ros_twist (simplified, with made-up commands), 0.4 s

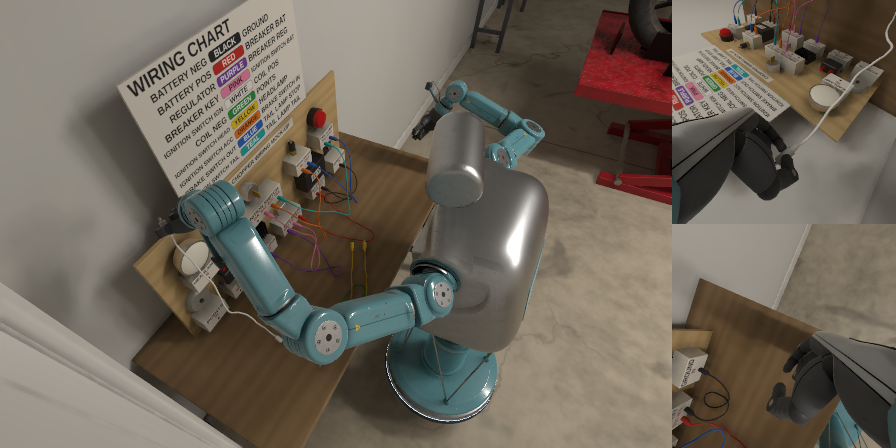R 393 -457 967, 44 80 -41, 9 -49 -87, 10, tips 17 29 107, 18 65 108, 7 43 74. L 567 459 1360, 75 52 -41, -36 84 40, 0, tips 18 -35 106, 19 -56 107, 6 -45 63. Base. Camera 15 678 1927, 35 -52 -78, -87 -49 -6

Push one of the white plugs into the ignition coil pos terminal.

right_twist: {linear: {x: 0.000, y: 0.000, z: 0.000}, angular: {x: 0.00, y: 0.00, z: 0.00}}
right_gripper: {position: 0.010}
right_thumb: {thumb_x: 0.000, thumb_y: 0.000, thumb_z: 0.000}
right_index: {index_x: 0.000, index_y: 0.000, index_z: 0.000}
right_middle: {middle_x: 0.000, middle_y: 0.000, middle_z: 0.000}
left_twist: {linear: {x: 0.004, y: 0.001, z: 0.001}, angular: {x: 0.01, y: -0.01, z: -0.01}}
left_gripper: {position: 0.000}
left_thumb: {thumb_x: 0.000, thumb_y: 0.000, thumb_z: 0.000}
left_index: {index_x: 0.000, index_y: 0.000, index_z: 0.000}
left_middle: {middle_x: 0.000, middle_y: 0.000, middle_z: 0.000}
cmd_vel: {linear: {x: 0.000, y: 0.000}, angular: {z: 0.000}}
